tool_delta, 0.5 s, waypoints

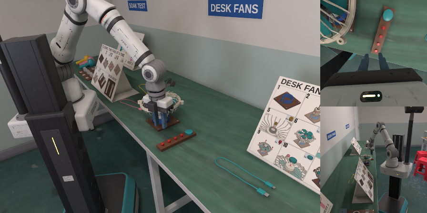R -51 495 796, 0 100 1, 80 1 -61, 28. Base. Camera 603, -5 46 88, 99 11 0

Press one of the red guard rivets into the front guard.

R483512538499500503498 B500500500
